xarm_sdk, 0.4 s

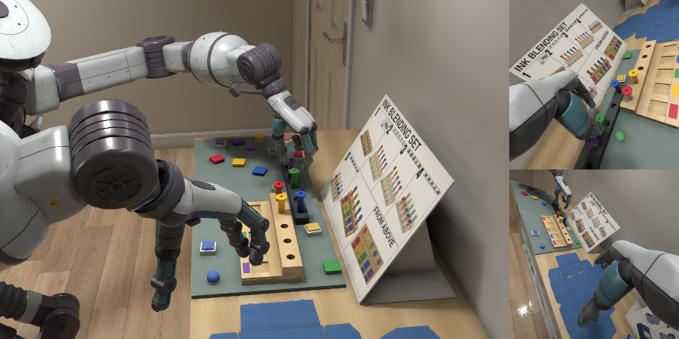R 499 -636 291, 0 0 -100, 87 50 0, 119, tips 21 -14 152, 30 130 154, 6 130 155. L 797 -26 107, 2 -2 -100, -64 77 -2, 24, tips 22 -27 153, 22 -88 155, 9 -55 92. Base. Camera 443 -1235 763, 18 86 -48, 98 -22 -3
right.set_servo_cartesian([499.2, -636.4, 290.9, -179.9, 0.1, 119.9])
right.set_gripper_position(850)
right.move_thumb(21.3, -13.5, 151.9)
right.move_index(29.9, 129.6, 153.6)
right.move_middle(5.8, 130.3, 154.5)
left.set_servo_cartesian([796.6, -26.0, 106.9, -178.8, 0.1, -140.2])
left.set_gripper_position(172)
left.move_thumb(21.6, -27.0, 153.2)
left.move_index(22.1, -88.4, 155.1)
left.move_middle(9.0, -54.7, 92.5)
base.move(0.0, 0.0, 0.0)

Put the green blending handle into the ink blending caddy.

right.set_servo_cartesian([499.0, -636.6, 290.8, -179.9, 0.1, 119.9])
right.move_thumb(21.3, -13.4, 152.0)
right.move_index(30.0, 129.5, 153.6)
left.set_servo_cartesian([796.8, -25.9, 101.2, -178.8, 0.2, -140.1])
left.set_gripper_position(173)
left.move_thumb(21.8, -27.0, 153.2)
left.move_index(22.8, -88.3, 155.0)
left.move_middle(9.0, -54.8, 92.3)
base.move(0.0, 0.1, 0.0)
